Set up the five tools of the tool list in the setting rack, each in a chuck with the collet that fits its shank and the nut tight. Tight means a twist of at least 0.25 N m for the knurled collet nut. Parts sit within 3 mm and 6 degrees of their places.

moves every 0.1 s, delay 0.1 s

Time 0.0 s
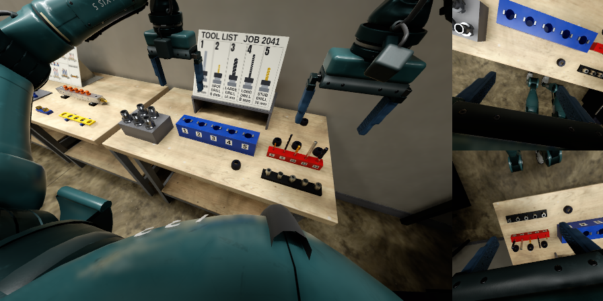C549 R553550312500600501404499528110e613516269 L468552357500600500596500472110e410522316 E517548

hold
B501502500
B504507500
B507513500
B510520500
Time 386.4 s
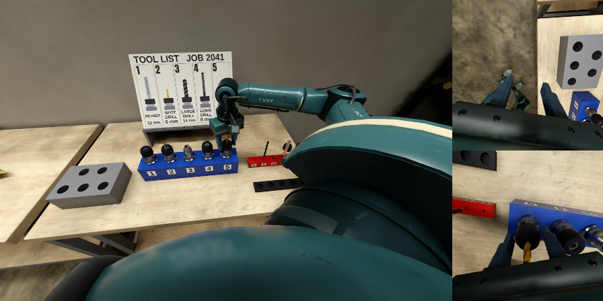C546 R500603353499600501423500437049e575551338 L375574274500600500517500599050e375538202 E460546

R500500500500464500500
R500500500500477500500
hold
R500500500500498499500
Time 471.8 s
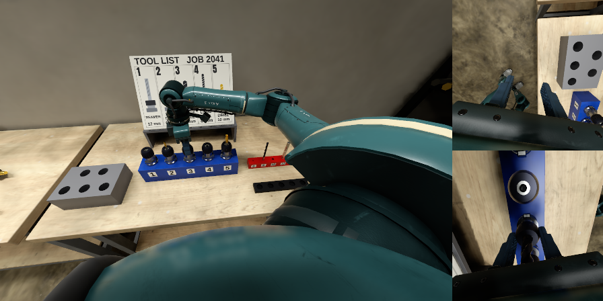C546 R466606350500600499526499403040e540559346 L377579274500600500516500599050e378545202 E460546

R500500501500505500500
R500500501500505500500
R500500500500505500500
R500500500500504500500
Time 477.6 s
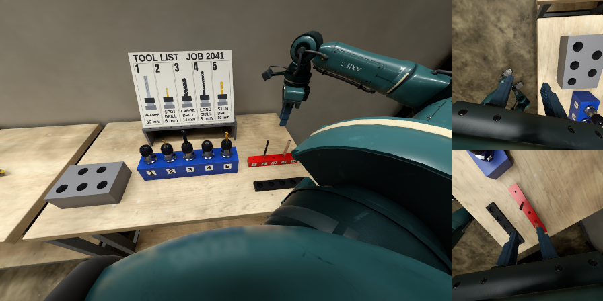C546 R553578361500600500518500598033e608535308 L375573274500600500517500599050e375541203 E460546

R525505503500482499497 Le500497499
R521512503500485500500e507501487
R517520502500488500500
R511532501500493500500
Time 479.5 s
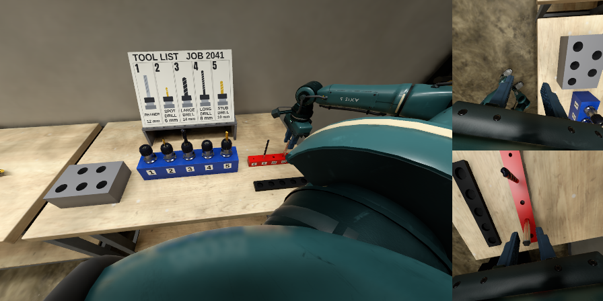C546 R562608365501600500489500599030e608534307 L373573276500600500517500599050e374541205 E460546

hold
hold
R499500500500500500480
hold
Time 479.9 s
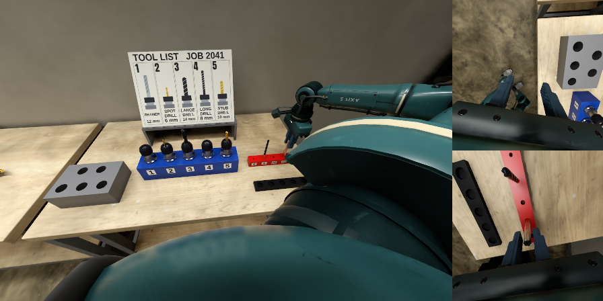C546 R562608365501600500489500599016e608534306 L373573276500600500517500599050e374541205 E460546

hold
hold
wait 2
R500497500
R500493500
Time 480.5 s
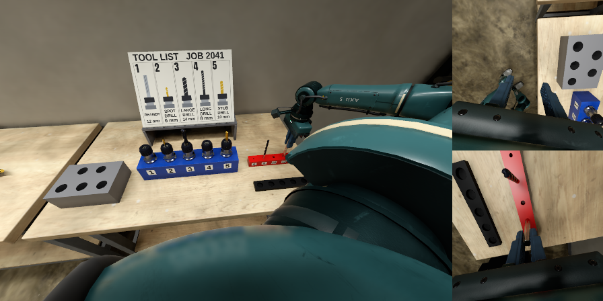C546 R562608365501600500489500599011e608534306 L373573276500600500517500599050e374541205 E460546

R500486500
R500481500
R500476500
R500471500
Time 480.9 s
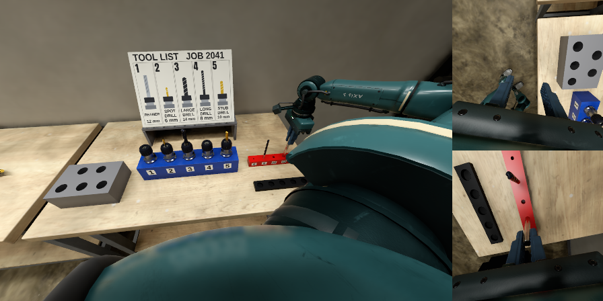C546 R562602365500600501489499599011e608533305 L373573276500600500517500599050e374541205 E460546

R500465499
R500460499
R500457500e500504501
R499456501
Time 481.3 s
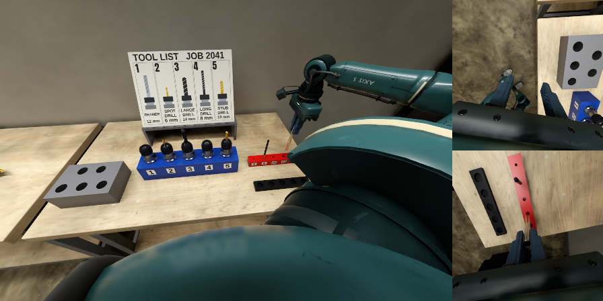C546 R562586364500600501489499599011e609533304 L373573276500600500517500599050e374541205 E460546

R493458499
R485464495
R473479489
R463492485
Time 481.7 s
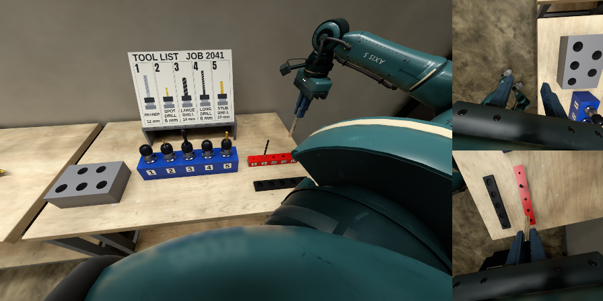C546 R558569363500600501490499599011e607535309 L373573276500600500517500599050e374541205 E460546

R459498482
R459499481
R459499480
R458498480
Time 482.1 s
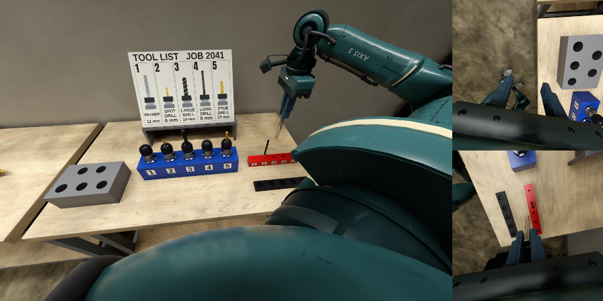C546 R540568355501600501489499599011e601536318 L373573276500600500517500599050e374541205 E460546

R458498481
R458498482
R458499483
R458499484
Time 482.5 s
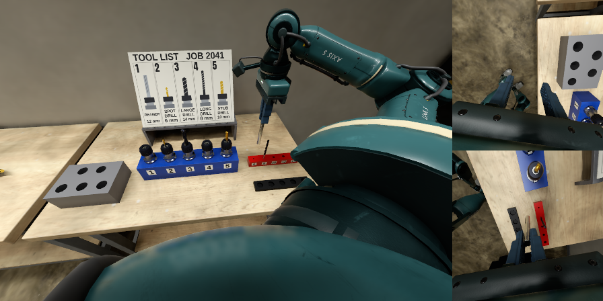C546 R522567347501600501489499599011e589539331 L373573276500600500517500599050e374541205 E460546

R458499486e463502527
R457499488
R457499490e459497522
R457499492e460490518 Le500504501
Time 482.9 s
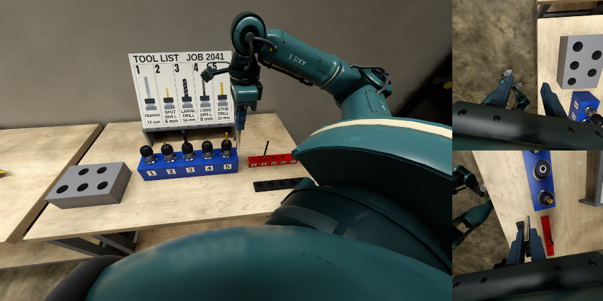C546 R505568339501600500489500599011e573540340 L375574274500600500517500599050e375541202 E460546

R455499494e460485515
R454501495e459485512
R454501496
R455500496e459488506
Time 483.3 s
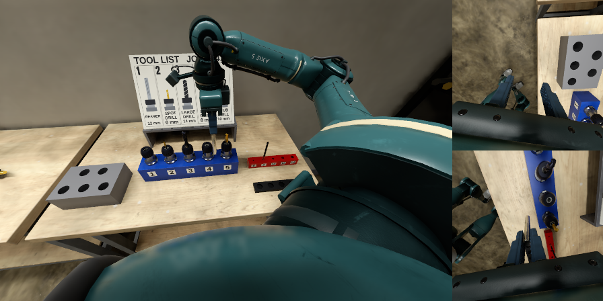C546 R488569337501600500489500599011e560537344 L375575274500600500517500599050e376543203 E460546

R455499495e459483503 Le500499500
R455499494
R454498494
R455500495
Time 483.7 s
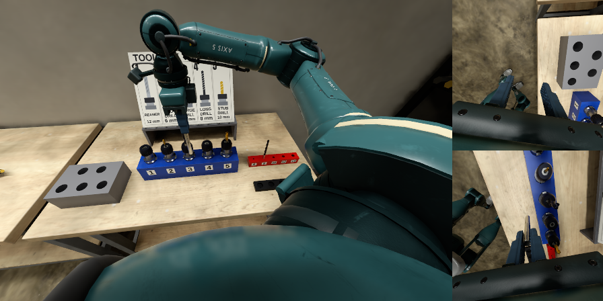C546 R464567336501600500489500599011e534529348 L373573276500600500517500599050e374541205 E460546

R455501495
R456502495
R457501499
R457500505
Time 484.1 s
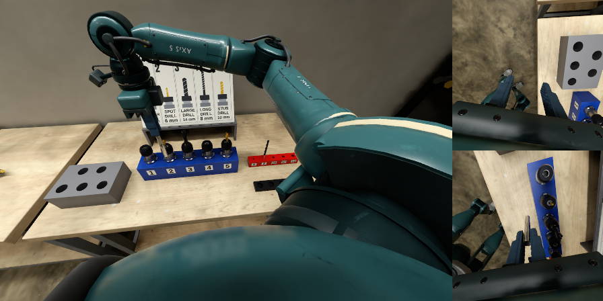C546 R447568335501600500489500599011e520529346 L373574276500600500517500599050e374542205 E460546

R461500515
R467500523
R475500527
R482500525
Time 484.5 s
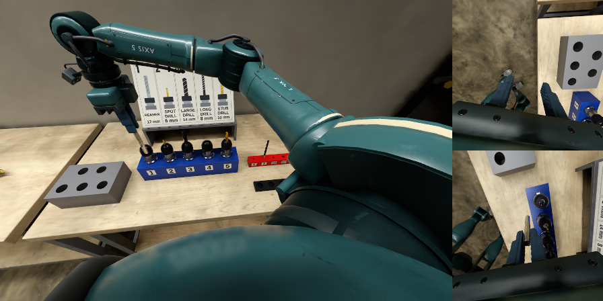C546 R429568341501600500489500599011e502528339 L373574276500600500517500599050e374541205 E460546

R488503521
R492506516
R496508509
R499508503
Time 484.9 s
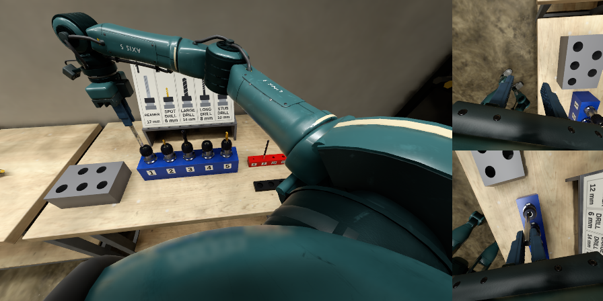C546 R424570349501600500489500599011e497528336 L373574276500600500517500599050e374542205 E460546

hold
hold
hold
R501500501
R501501501
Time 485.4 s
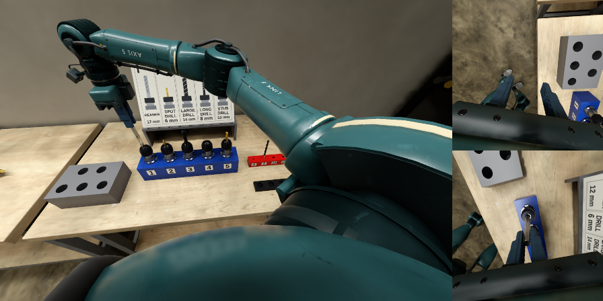C546 R424571349501600501489500599011e498529336 L373574276500600500517500599050e374542205 E460546

R501502501
R501502500
R501502500
R501501500
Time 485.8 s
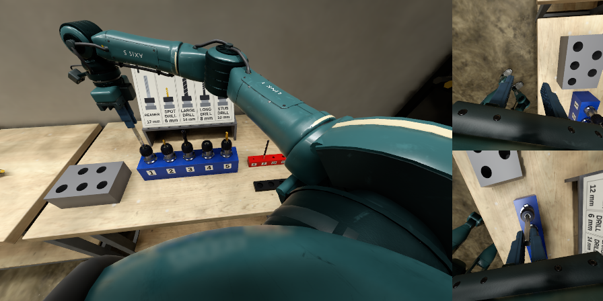C546 R424572350500600501489500599011e498530337 L373574276500600500517500599050e374542205 E460546

R501501501
R501501500
R501502500
R500503500
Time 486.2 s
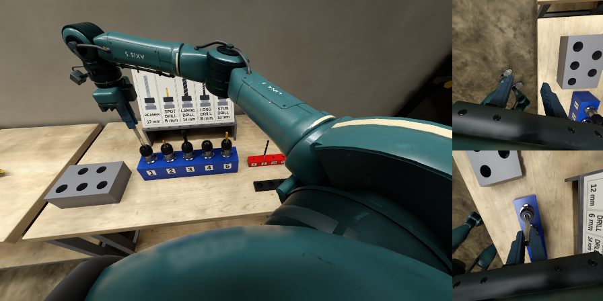C546 R425573350500600500489500599011e499530337 L373574276500600500517500599050e374542205 E460546

R500504500
R500504500
R500505500
R501506500
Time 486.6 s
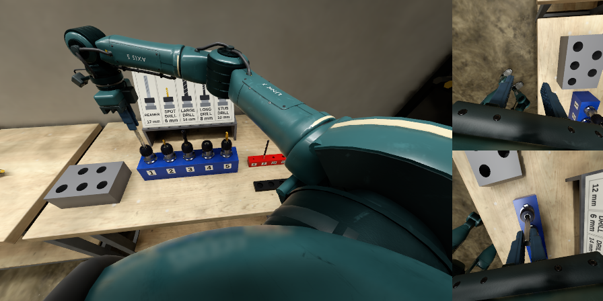C546 R425574350500600500489500599011e499531337 L373574276500600500517500599050e374541205 E460546

R501506500
R501506500
R501506500
R501505500
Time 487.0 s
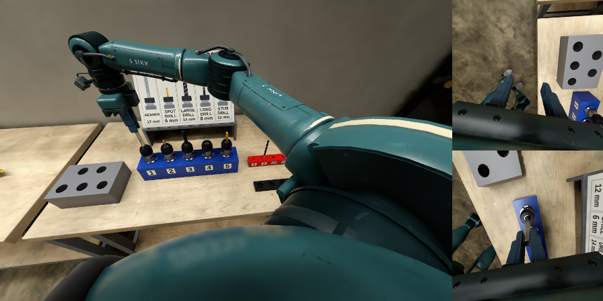C546 R425577350500600500489500599011e499532338 L373574276500600500517500599050e374542205 E460546

R501505501
R501505501
R501505501
R501506500
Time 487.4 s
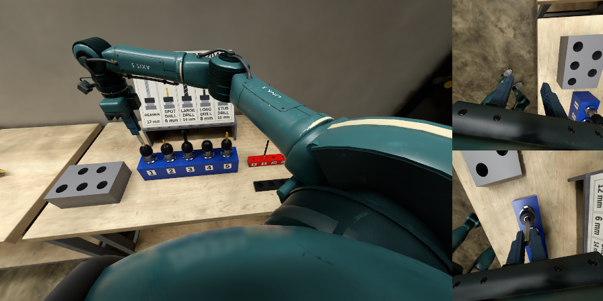C546 R425580350500600500489500599011e500533338 L373574276500600500517500599050e374542205 E460546

R501506500
R501505500
R501505501
R500505501
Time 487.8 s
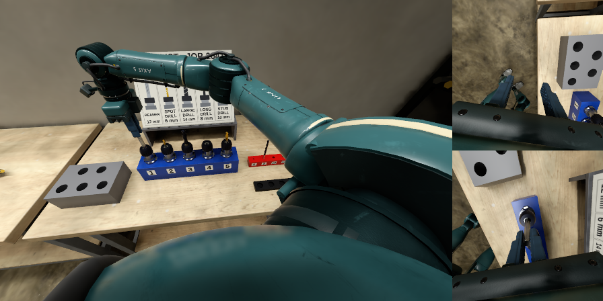C546 R425582350500600500489500599011e500535338 L373574276500600500517500599050e374542205 E460546

R500505501
R500504500
R500504500
R500500500500500500500
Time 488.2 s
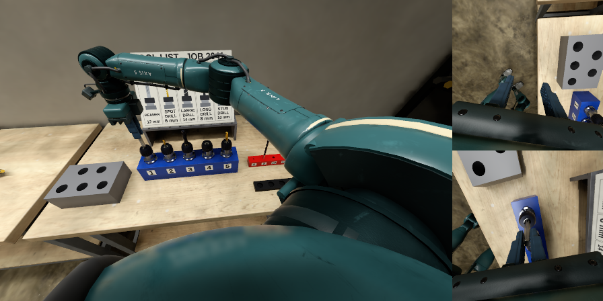C546 R425583350500600500489500599011e499535338 L373574276500600500517500599050e374541205 E460546

R500500501
hold
hold
hold
